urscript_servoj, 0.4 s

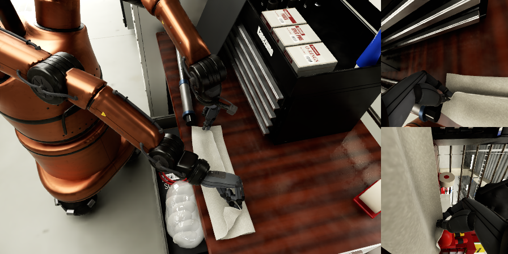R joints -9 95 -33 28 -2 -10 -23, 815 -80 750, 64 -30 -70, 70 59 39, 0, tips 11 35 105, 15 44 106, 5 38 53, -8 36 47. L joints 0 77 18 45 130 -73 -60, 629 92 742, 1 -46 -89, 6 -89 46, 0, tips 6 -38 103, 15 -39 104, 5 -38 53, -8 -37 47. Torso joints 19. Camera 854 -364 1417, -32 51 -80, 84 54 1
servoj([-0.1654, 1.6640, -0.5751, 0.4905, -0.0359, -0.1827, -0.4060]) # right
rq_move(255) # right
set_thumb([0.011, 0.035, 0.105]) # right
set_index([0.015, 0.044, 0.106]) # right
set_middle([0.005, 0.038, 0.053]) # right
set_ring([-0.008, 0.036, 0.047]) # right
servoj([0.0032, 1.3403, 0.3157, 0.7881, 2.2706, -1.2660, -1.0455]) # left
rq_move(255) # left
set_thumb([0.006, -0.038, 0.103]) # left
set_index([0.015, -0.039, 0.104]) # left
set_middle([0.005, -0.038, 0.053]) # left
set_ring([-0.008, -0.037, 0.047]) # left
set_torso([0.019])

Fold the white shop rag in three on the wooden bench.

servoj([-0.1644, 1.6633, -0.5731, 0.4897, -0.0386, -0.1832, -0.4057]) # right
set_thumb([0.014, 0.048, 0.100]) # right
set_index([0.016, 0.030, 0.100]) # right
servoj([-0.0263, 1.3544, 0.2875, 0.7667, 2.2406, -1.2923, -1.0414]) # left
set_thumb([0.014, -0.049, 0.100]) # left
set_index([0.016, -0.031, 0.100]) # left
